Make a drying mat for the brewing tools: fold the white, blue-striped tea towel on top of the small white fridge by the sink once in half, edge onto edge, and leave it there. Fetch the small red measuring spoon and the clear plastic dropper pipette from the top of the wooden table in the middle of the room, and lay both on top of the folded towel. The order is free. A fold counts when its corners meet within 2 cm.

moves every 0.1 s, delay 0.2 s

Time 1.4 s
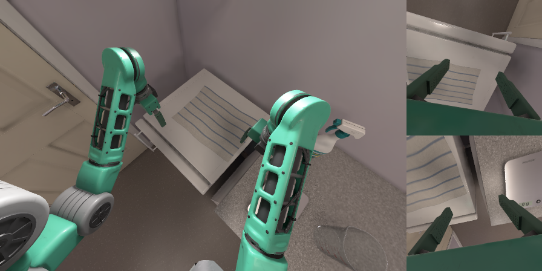C568 R546627285500600500572500431104e519588197 L449633324500600500428500569104e422606241 E544567

hold
B502504500
B508515500
B515529501
B522541501
B525548501
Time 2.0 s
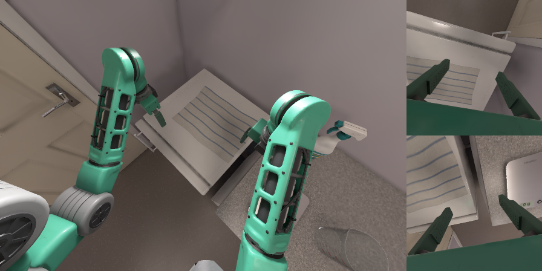C568 R546627285500600500572500431104e519588198 L449633324500600500428500569104e422606241 E544567

B525548501
B522542501
B516531501
B508517500
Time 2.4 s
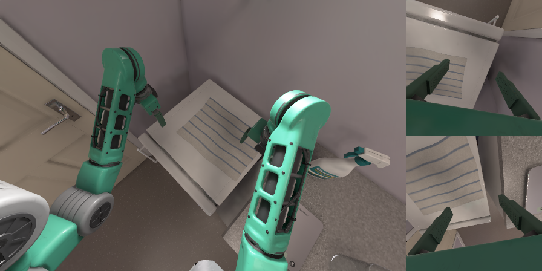C568 R545627285500600500572500431104e519588197 L448633325500600500428500569104e423606240 E544567

hold
hold
hold
hold
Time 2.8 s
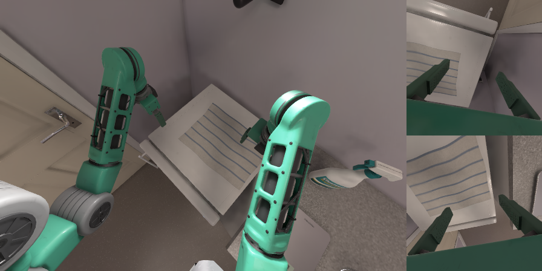C568 R546627285500600500572500431104e519588198 L449633324500600500428500569104e422606241 E544567

hold
hold
R500501499500499500460 L500501500500501500460
R500503498500495500460 L502503500500504500460
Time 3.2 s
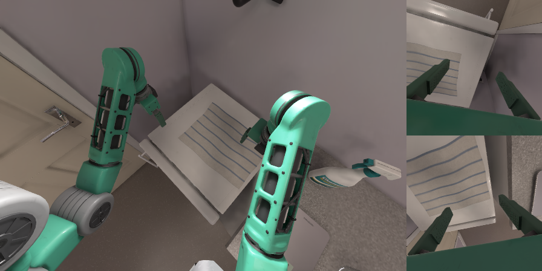C568 R546627285500600500572500431104e519588197 L449633324500600500428500569104e422606241 E544567

R499507495500491500460e499509496 L504506499500509500460e500501500
R499511493500486500500 L505509498500514500500
R498513491500482500500 L506512498500517500460
R499513490500481499460 L507512498501517500460
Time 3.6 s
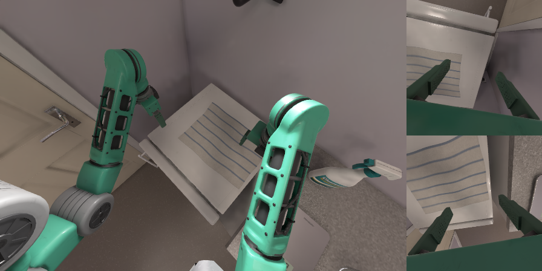C568 R545629283500600500580500440097e519590196 L450635324500600500437500578093e422606240 E544567

R499514490500481499460 L508512498501518500460
R498514490500481500460 L507513498501518499460
R498514491500480500463 L507513499500518499468
R499514491500480500500 L507513498500518500500
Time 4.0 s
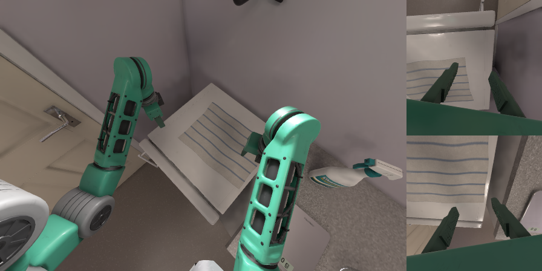C568 R545635279501600500594500465062e517593191 L453640323500600501459499591058e422609239 E544567

R499514490500481500500 L507512498500519500500
R499514490500481500500 L507512498501519500500
R498514490500481499500 L507512499501518500500
R498514491500480500500 L507513498501518500500
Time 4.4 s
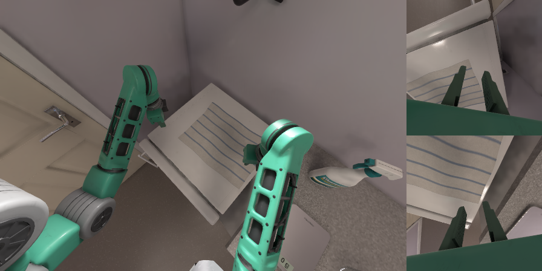C568 R544641275501600501600499493034e516595186 L456645323501600501485499599035e422611238 E544567

R498514490500480500500 L507513498500518500500
R499513490501481500500 L507513498500518500500
R499514490501481499500 L507512498500518499500
R499514491500481499500 L507512498501518499500
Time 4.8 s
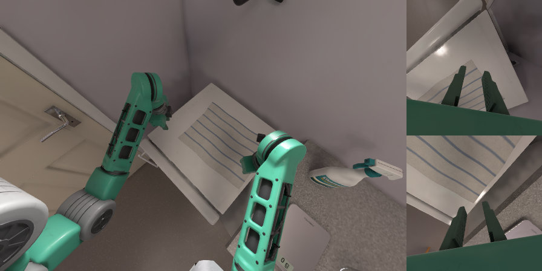C568 R543647271501600502598499522034e514598181 L459651322501600501512499599035e421612238 E544567

R498514491500481500500 L507512499501518500500
R498513491500481500500 L507512499501518500500
R499514490500481500500 L507513498500518500500
R498515490500481500500 L506514498500518500500
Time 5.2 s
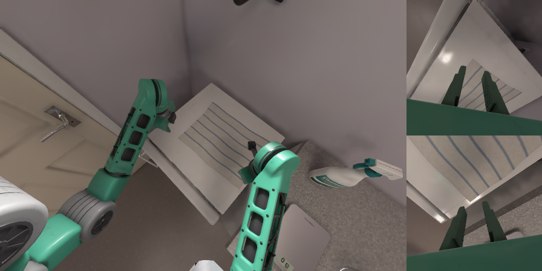C568 R543652267501600502588498548034e513599176 L462656321502600502538498593035e421613237 E544567

R499515491500481499500 L506513499500518500500
R499515491500480499500 L505513499501518499500
R498515492500480500500 L504513499501518499500
R498515493500481500500 L504514498500518500500
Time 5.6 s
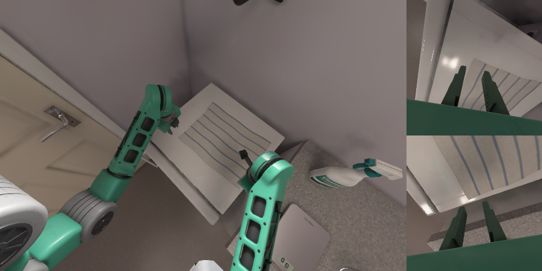C568 R542659263501600502571498571034e512601172 L464661321502600501561498580035e421614237 E544567

R499516494500481500500 L504513499500518500500e499498499
R499516494500481500500 L504514499501518500500
R499516494500481500500 L503514499501518500500
R499517495501481499500 L502515499500518500500
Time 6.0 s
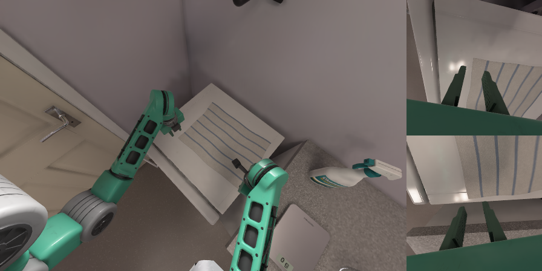C568 R542666260500600503548498588034e511603169 L466668320503600501579497561035e420615236 E544567

R500517497501481499500 L502514500500518499500
R499517498500480500500 L501514500501518499500
R499515499500481500500 L501514499501518500500
R500516499500481499500 L501514500500518500500
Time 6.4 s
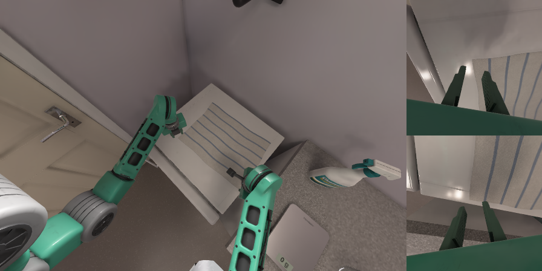C568 R541673259500600503521497598034e510604168 L467674320503600501593497538035e420616236 E544567

R500517498500482500500 L501513500500517500500
R500513500501485500500 L500511500501514500500
R500509500501490500500 L500508500501510500500
R500505499500494500500
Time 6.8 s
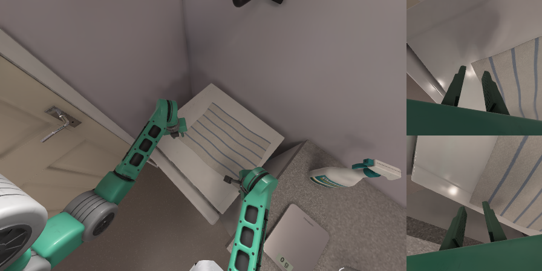C568 R541680258500600503496497600034e510606167 L467680320503600501599497514035e420617236 E544567

R500502500 L500501500
L500500500500500500500
hold
R500501500 L500501501
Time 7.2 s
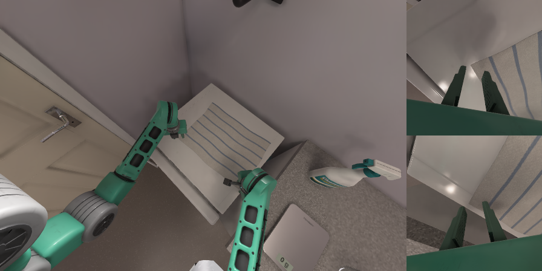C568 R541681258499600503490497599034e510606168 L467681320503600501599497510035e420617236 E544567

R499508500500501500500 L501508502500501500500
R498515501500502500500e500512499 L501515503e501501501
R498516500 L501515502500501499500
R499510500 L500510501
R500504500 L500505501500501500500
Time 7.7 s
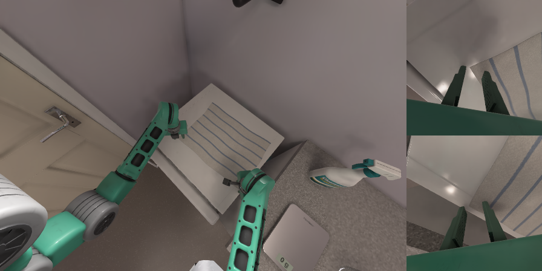C568 R541684258499600503492497600034e510609168 L467684320503600500600497508035e421617237 E544567

R500502500
L501500500500500500500
hold
hold
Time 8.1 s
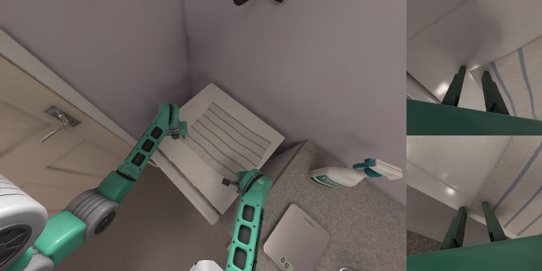C568 R541686258499600503492497600034e510609168 L467686321504600500600496508035e421617237 E544567

R500501500 L500501500
R500502500 L500503500
R500503500 L500503500
R500504500 L500504500
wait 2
R500504501500500500466 L502503500500500500466
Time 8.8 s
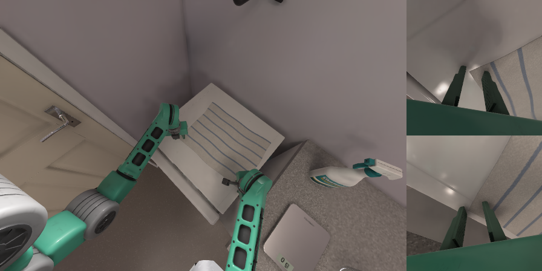C568 R541686259500600504492496600034e511609168 L468686321504600500600496508034e421617237 E544567

R500503505 L506503500
R499503509 L509503500
R499503510 L510502500
R499502507 L508501500
hold
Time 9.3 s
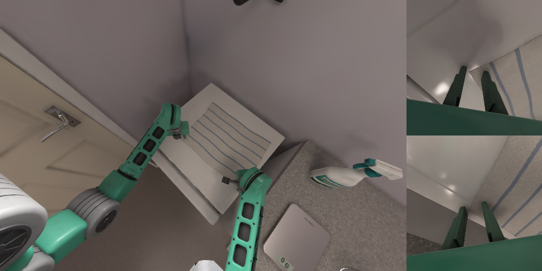C568 R540687261500600504492496600024e511609171 L470687321504600500600496508025e422617238 E544567

hold
hold
L500501500
hold
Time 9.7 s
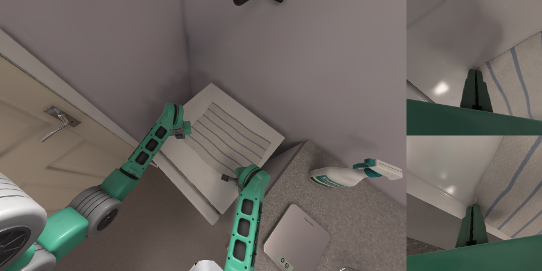C568 R540687263500600503492496600002e511609171 L472687321504600500600496508002e422618239 E544567

R500500500
hold
hold
hold
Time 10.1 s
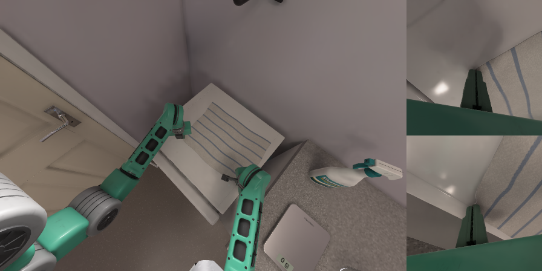C568 R540687263500600504492496600001e511609171 L472687321504600500600496508001e422618239 E544567

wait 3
R501494502501504500500 L502493502500497500500
R503487505502509501500 L504486504500492499500
R506478508503514501500 L507477508500487498500
R508473511503517502500 L508472511500484498500
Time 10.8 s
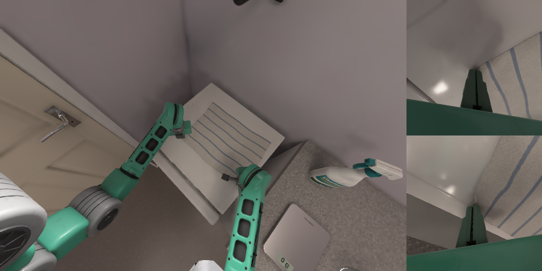C568 R541684263499600505498495600001e512609171 L472684322504600500599496513001e422617240 E544567

R510470513503519502500 L511468513500482498500
R512471514503520502500e504492507 L512470514500482499500
R513472515504520502500e504492508 L513472515500482499500
R513474516504519502500 L514473516500482498500
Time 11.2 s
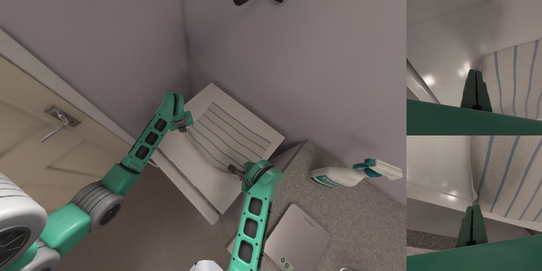C568 R545673268499599510525491596001e513607173 L477672327507600502593493537001e425616244 E544567

R513475516504519502500 L514474517500482498500
R514474517504519502500 L514473518500482498500
R515475517504519502500 L514474518500482498500
R516476518504519502500 L515475519500482498500
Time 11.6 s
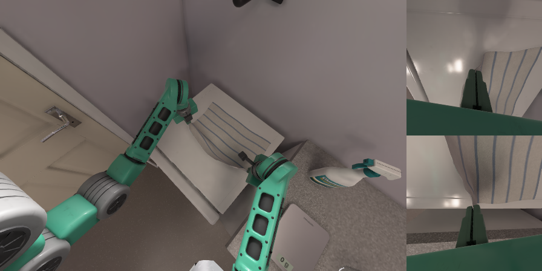C568 R550663275499599516551486585001e515606177 L482661334509600504579491560001e429614251 E544567

R517480520503519502500 L517479521500483498500
R519485522503520502500 L519485523500483498500
R522491524504520501500 L521492526500482498500
R523498524504519501500 L522498527501482498500
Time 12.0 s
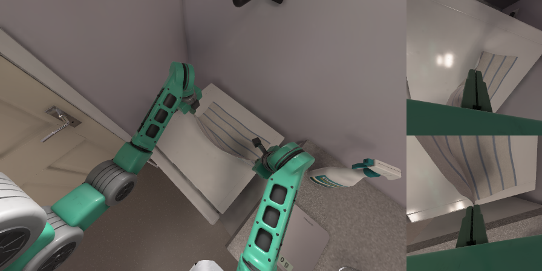C568 R558654284502598521573484566001e519604184 L489653342510599506561489578001e435611260 E544567

R522503525504519502500 L521505526501482498500
R522508525504519502500 L520510525501482498500
R521512523504520502500 L520514525500482498500
R520516522505520502500 L520517524500482498500
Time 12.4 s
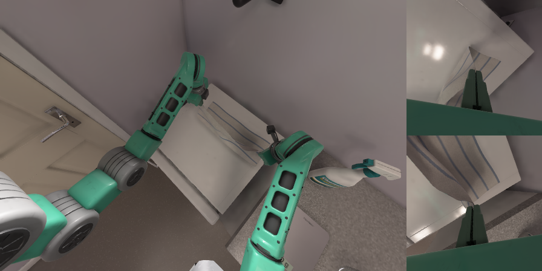C568 R567655294506597525589484543001e524603193 L498654354510599510538487592001e442610269 E544567

R520519520505519501500e508497514 L518520522501482498500
R518521518504519501500 L515523520501482498500
R516523516504519501500 L513526518501482498500
R514525515504519502500 L512527517501483498500
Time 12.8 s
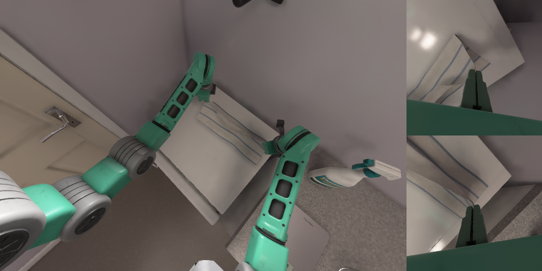C568 R575662302511595528598485515001e527602200 L506662363510599512513487598001e447609277 E544567

R510521510504515501500 L509522511501487498500
R506514506503510500500 L505515506501491498500
R501507503 L502508502e501499501
R500503501 Le500498500
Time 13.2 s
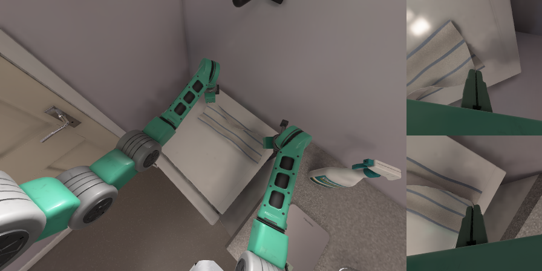C568 R580670307515594529599486493001e529603204 L510670368509598515493486599001e450609281 E544567

R500500500500500500500
hold
hold
hold
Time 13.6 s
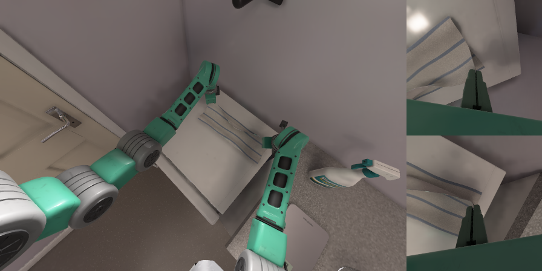C568 R580672307516594529599486492001e529603204 L510672368510598515492486599001e450609281 E544567

hold
hold
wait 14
R503507504 L503507506500495498500
R505515507500501500500 L507514511500490497500
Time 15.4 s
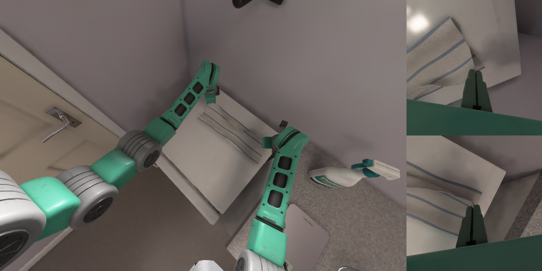C568 R580672307516594530599486492001e529603204 L510672368510598515492486599001e450609281 E544567

R507518509 L508517514501489496500
R506517509501502500500 L509516514501489495500
R505518507 L506519511501489495500
R503518505 L505518509501489496500
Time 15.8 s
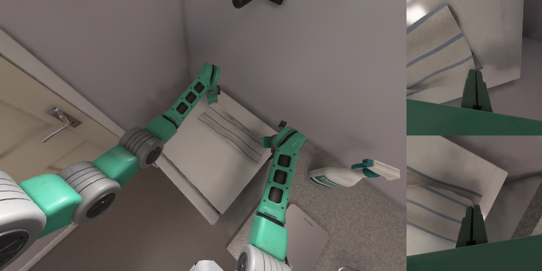C568 R582677310516594529599486491001e532602208 L513677373512598517479486597001e452608284 E544567

R502514502 L502515505501493497500
R500510500500501500500 L502510502
R500505500 L500505500
hold
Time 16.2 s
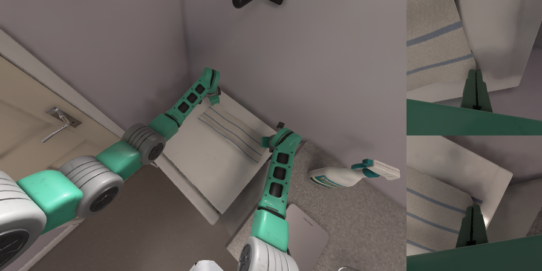C568 R583684312516594530599486489001e533601211 L515684376515597520466486593001e453608286 E544567

hold
hold
hold
hold
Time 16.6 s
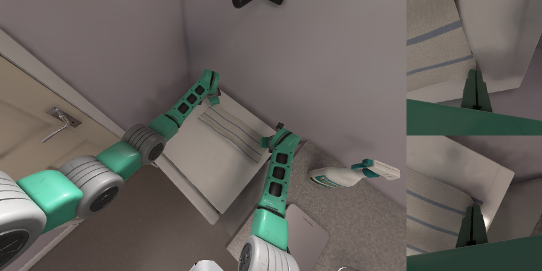C568 R583685312516594529598486489001e533601211 L515685376515597520466486593001e453609286 E544567

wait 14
R500500500500500500529 L500500500500500500529
hold
hold
hold
hold
hold
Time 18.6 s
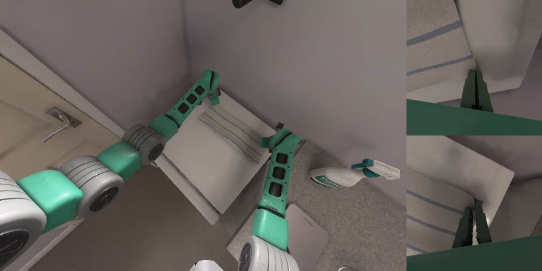C568 R583685312516594529598486489017e533601211 L515685376515597520467486593007e453609286 E544567

hold
hold
hold
hold
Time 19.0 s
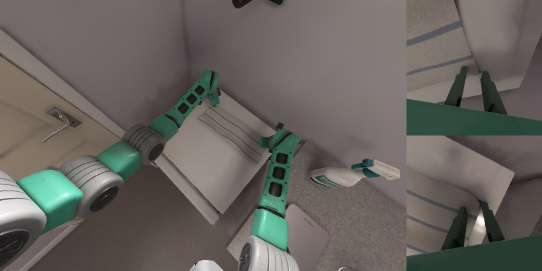C568 R583685312516594529598486489031e533601211 L515685376515597520466486593030e453609286 E544567

hold
R502500500 L499501503
R506501499 L498501506
R510501499 L497501509
R512500499 L497499512
R513499499 L496500512
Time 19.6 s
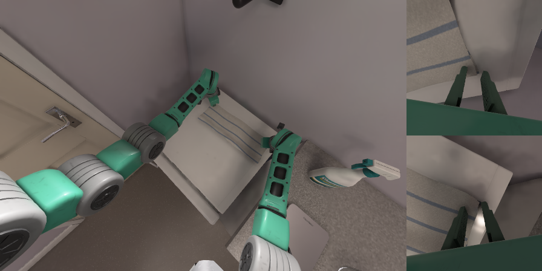C568 R585685312516594529598487489031e534601211 L514685378515597520467486593030e453607287 E544567

R513499499 L496499513
R511498499 L496497510
R508494499 L497493508
R502485496 L495486501
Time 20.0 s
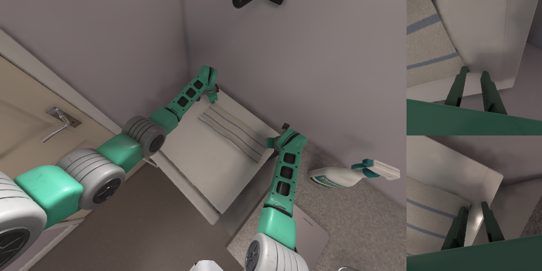C568 R591685311516594529598487489031e537599213 L512685383515597520467486593030e454604291 E544567

R496475492 L493477495
R487468483 L488469485
R481463475499498500500 L483464478500502501500
R477466467497493500500 L479467470499508502500
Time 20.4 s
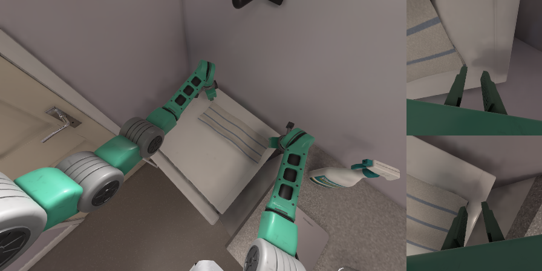C568 R589675308516594530598486489031e534602207 L509676381515597520466486593030e451607287 E544567

R475473462495488500500 L477473464498514503500
R472481457494485501500 L475479459498518504500
R471486454494484501500 L474485457498519505500
R472489452493484500500 L473489456498520505500
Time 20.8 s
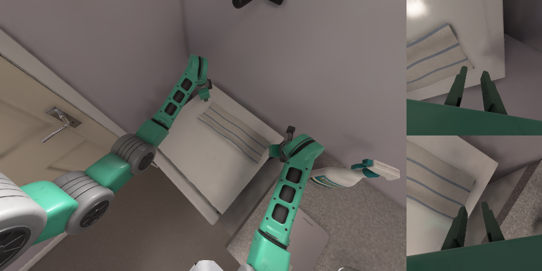C568 R579663293512595527599486504031e526606192 L500663367515597517483486598030e443613275 E544567

R472490452493484500500 L473490456498520505500
R471491452493484501500 L472490456498519505500
R472491452493484501500 L472490455498519505500
R473490452493484500500 L473491455498519505500
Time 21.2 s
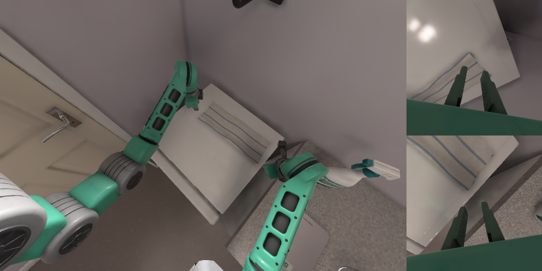C568 R567658273507598521595487528031e518609177 L488659349512599511512487598030e435617261 E544567

R473490452493484500500e482506467 L474490456498520505500
R477491449493484501500e482509467 L476490454497520504500
R483493447493484501500 L480492452497519504500
R493494445493484500500e483502471 L489493450498519505500
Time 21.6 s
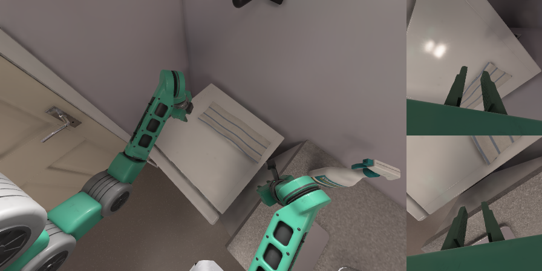C568 R556654252503599514586491550031e510610162 L477654330509599506540491591030e426616247 E544567

R503496444493484500500e484506476 L497496448498520505500
R514498447493484501500 L506497450498520505500
R521499450494485501500e489500490 L513498453498519505500
R519501460495488500500e492501495 L514500462498515504500
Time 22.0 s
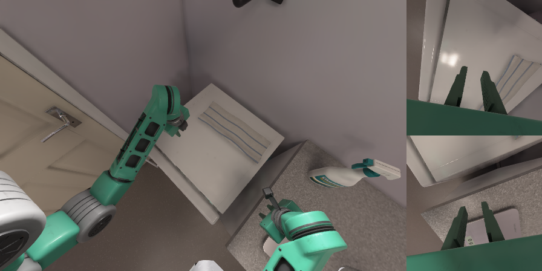C568 R557651230500600506573496569031e503611152 L475651309504600502564496577030e419613235 E544567

R513501474496491500500 L511500475499510502500
R507501487 L506500488499505501500
hold
hold
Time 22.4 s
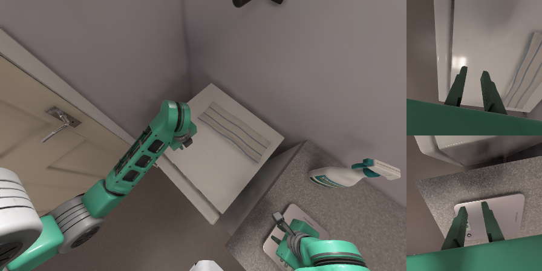C568 R563651218499600501563500578031e500610150 L480651297500600501575499566030e415612232 E544567

hold
hold
R500497500 L500496500e500495500
R500489500e500489500 L500489500e500487499
R500481500e500481500 L500481500e499479499
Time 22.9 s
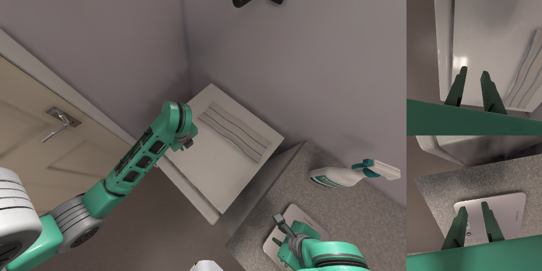C568 R563651217500600500563500578031e500610150 L480651297500600500575500566030e415612232 E544567

R500475500e501476500 L500475500e500475500
R500471500e501473501 L500471500e500474500
R500470500e501473501 L500470500e501474501
R500475500e501476500 L500474501e500475500
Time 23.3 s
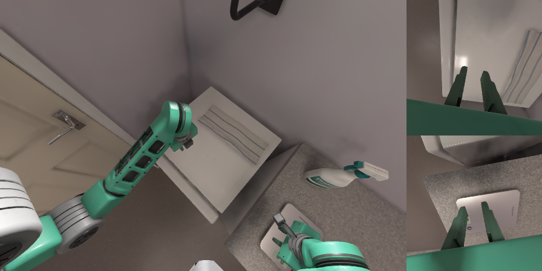C568 R563650217500600500563500578031e500610150 L480650297500600500575500566030e415611232 E544567

R500477500e500477500 L500477500e500476500
R500478500e500477500 L500479500e500477500
R500481500e500478500 L500481500e499479499
R500490500e500485499 L500489500e499486499
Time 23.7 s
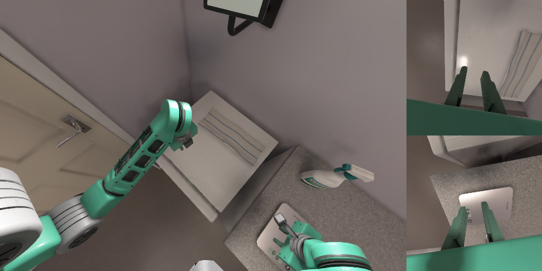C568 R563649217500600500563500578031e500610150 L480650297500600500575500566030e415611232 E544567

hold
hold
hold
hold
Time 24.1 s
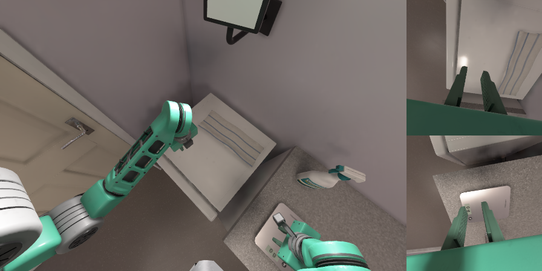C568 R563651217499600500563500578031e500610150 L480651297500600500575500566030e415611232 E544567

hold
L500500500 E492500
E470498
E438496
E404494
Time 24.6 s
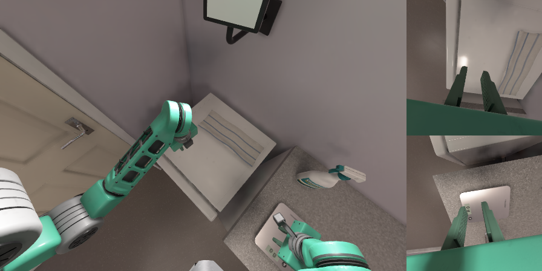C568 R563651218500600500562500579031e502610150 L479651297500600500574500567030e415611231 E543567

E377492
E363491
E364491
E379493
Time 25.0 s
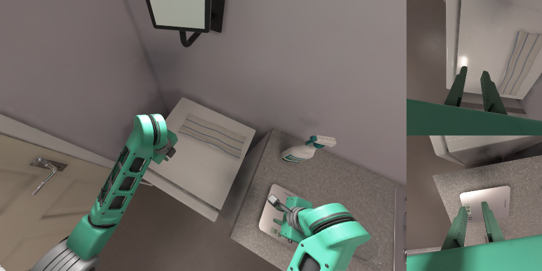C567 R564651244499600500526500597031e534610157 L456651284500600500542500591030e423611198 E520566

E406495
E442497
hold
hold
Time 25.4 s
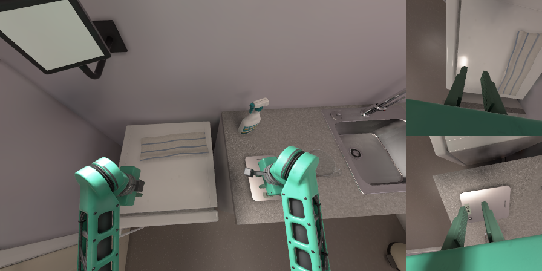C565 R551652274499600500477500597031e566611183 L437652257500600500494500600030e449612166 E492564

hold
hold
hold
hold
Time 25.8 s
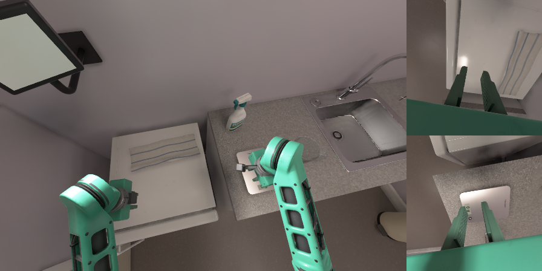C565 R548652277499600500471500596031e569611187 L436652253500600500487500599030e454612163 E488564

hold
B499498499
B497496496
B494493493
B492490490
B490486487
B488484484
